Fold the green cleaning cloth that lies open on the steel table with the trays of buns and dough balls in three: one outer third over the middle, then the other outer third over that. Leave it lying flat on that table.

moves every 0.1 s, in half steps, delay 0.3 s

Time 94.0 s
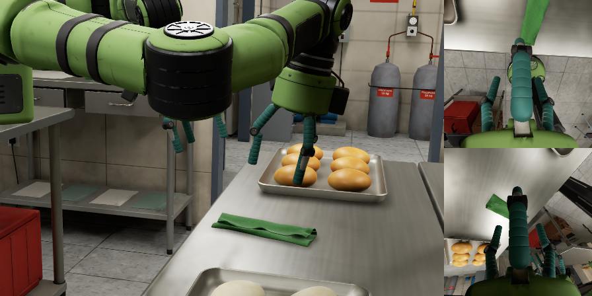C513 R523554460482598504435491425081e490514405 L490553502530595493529484406082e441496568

hold
hold
hold
hold
hold
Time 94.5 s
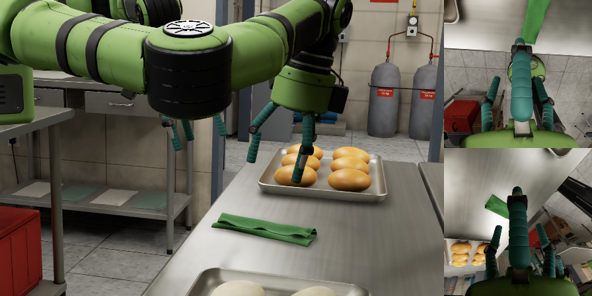C513 R523554460482598504435491425081e490514405 L490553503530595493529484406082e441496568

hold
hold
hold
hold
hold
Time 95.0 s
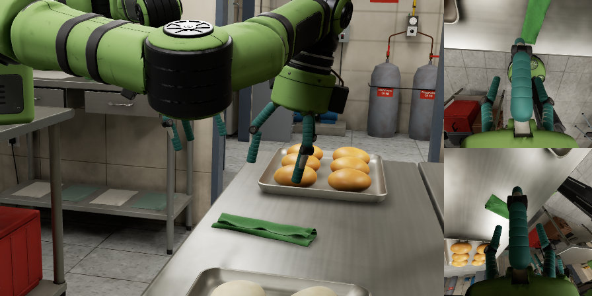C513 R523554460481598504435491425081e490514405 L490553502530595494529484406082e441496568

hold
hold
hold
hold
hold
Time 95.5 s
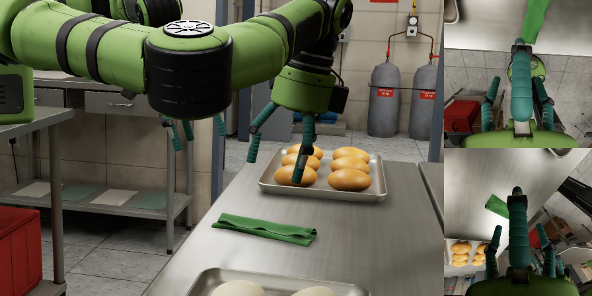C513 R523554460481598504435491425081e490514405 L490553502530595493529484406082e441496568

done
